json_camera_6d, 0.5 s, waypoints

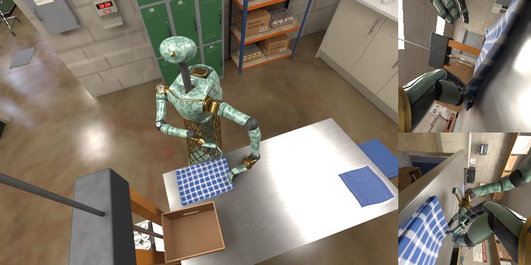R 99 152 1129, 31 94 12, 93 -27 -25, 32, tips 13 17 105, 18 62 105, 3 62 105. L 192 286 1110, -24 92 32, 86 5 51, 0, tips 14 -33 105, 16 -46 104, 2 -42 107. Camera 1122, -11 -55 -83
{"right": {"position": [0.099, 0.152, 1.129], "rotation": [0.204, -0.188, 0.961, 0.929, -0.272, -0.251], "gripper": 0.032, "thumb": [0.013, 0.017, 0.105], "index": [0.018, 0.062, 0.105], "middle": [0.003, 0.062, 0.105]}, "left": {"position": [0.192, 0.286, 1.110], "rotation": [-0.455, -0.398, 0.796, 0.857, 0.046, 0.513], "gripper": 0.000, "thumb": [0.014, -0.033, 0.105], "index": [0.016, -0.046, 0.104], "middle": [0.002, -0.042, 0.107]}}

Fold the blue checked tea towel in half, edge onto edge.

{"right": {"position": [0.096, 0.150, 1.125], "rotation": [0.205, -0.187, 0.961, 0.929, -0.273, -0.251], "gripper": 0.032, "thumb": [0.013, 0.017, 0.105], "index": [0.018, 0.062, 0.106], "middle": [0.003, 0.062, 0.105]}, "left": {"position": [0.195, 0.287, 1.112], "rotation": [-0.468, -0.400, 0.788, 0.843, 0.065, 0.534], "gripper": 0.000, "thumb": [0.016, -0.060, 0.092], "index": [0.017, -0.035, 0.099], "middle": [0.005, -0.029, 0.100]}}
